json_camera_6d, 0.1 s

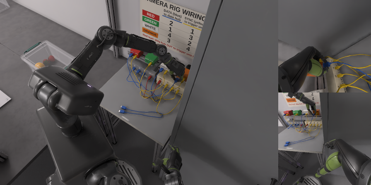R 112 300 952, -43 10 90, 71 -57 41, 96, tips 15 -12 123, 21 106 124, 4 106 125, -13 107 122, -28 104 102. L 222 -76 1170, 16 52 84, -88 -32 36, 5, tips 13 -31 124, 17 -58 124, 7 -46 62, -10 -44 55, -22 -42 50. Base. Camera 1085, -1 -58 -81
{"right": {"position": [0.112, 0.300, 0.952], "rotation": [-0.551, -0.815, -0.179, 0.713, -0.572, 0.407], "gripper": 0.096, "thumb": [0.015, -0.012, 0.123], "index": [0.021, 0.106, 0.124], "middle": [0.004, 0.106, 0.125], "ring": [-0.013, 0.107, 0.122], "little": [-0.028, 0.104, 0.102]}, "left": {"position": [0.222, -0.076, 1.170], "rotation": [-0.457, 0.793, -0.403, -0.876, -0.321, 0.360], "gripper": 0.005, "thumb": [0.013, -0.031, 0.124], "index": [0.017, -0.058, 0.124], "middle": [0.007, -0.046, 0.062], "ring": [-0.010, -0.044, 0.055], "little": [-0.022, -0.042, 0.050]}, "base": [0.000, 0.000, 0.000]}

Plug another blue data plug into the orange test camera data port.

{"right": {"position": [0.112, 0.300, 0.952], "rotation": [-0.552, -0.815, -0.179, 0.713, -0.572, 0.407], "gripper": 0.096, "thumb": [0.015, -0.012, 0.123], "index": [0.021, 0.106, 0.124], "middle": [0.004, 0.106, 0.125], "ring": [-0.013, 0.107, 0.122], "little": [-0.028, 0.104, 0.102]}, "left": {"position": [0.222, -0.076, 1.170], "rotation": [-0.457, 0.793, -0.403, -0.876, -0.321, 0.361], "gripper": 0.000, "thumb": [0.015, -0.046, 0.120], "index": [0.018, -0.047, 0.120], "middle": [0.007, -0.045, 0.063], "ring": [-0.010, -0.044, 0.056], "little": [-0.022, -0.042, 0.050]}, "base": [0.000, 0.000, 0.000]}
